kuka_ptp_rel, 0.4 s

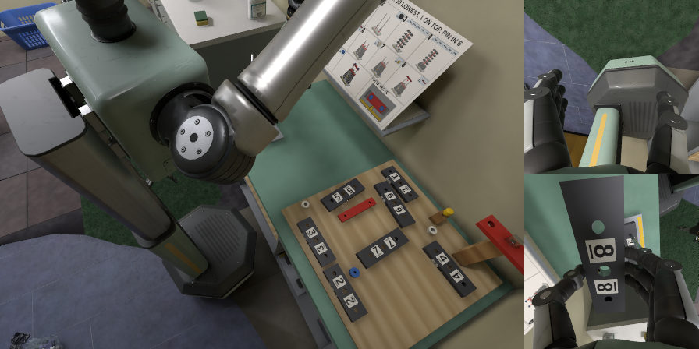R joints 120 3 -113 89 -70 31 21, 512 9 1175, 0 0 -100, -90 44 0, 48, tips 0 -44 145, 23 23 146, 0 22 147, -23 23 146. L joints -1 24 -106 22 0 11 -89, -21 363 471, -17 -12 -98, 96 -25 -13, 126, tips 0 76 145, 23 -74 147, 0 -74 147, -23 -74 147. Torso joints 859. Base. Camera -36 -481 1701, 34 38 -86, 77 -64 2

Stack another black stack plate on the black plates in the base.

R: PTP_REL {A1 0.30, A2 -12.70, A3 -0.49, A4 -12.07, A5 0.97, A6 5.12, A7 -7.05}
R: GRIP(33.4)
L: PTP_REL {A1 0.15, A2 0.43, A3 -0.03, A4 0.98, A5 -0.05, A6 -0.58, A7 -0.02}
